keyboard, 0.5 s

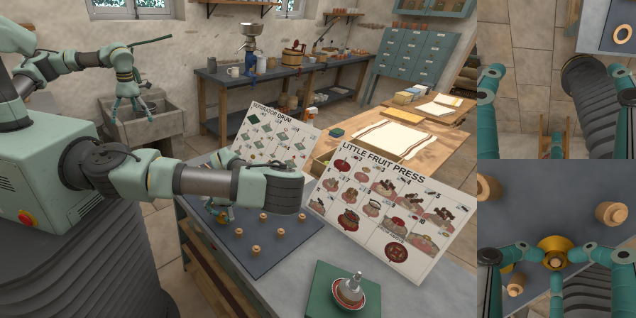R -29 657 616, 0 100 0, -55 0 -84, 33, tips 0 -25 132, 21 12 132, -21 12 132. L -431 425 950, 0 100 0, 96 0 -28, 142, tips 0 82 147, 71 -41 147, -71 -41 147. Base. Camera 1550, 2 55 83, 100 -4 0

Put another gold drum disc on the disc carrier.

R> r2 w1 x10 thumb 0 5 -2 index -5 -3 -2 middle 5 -3 -2
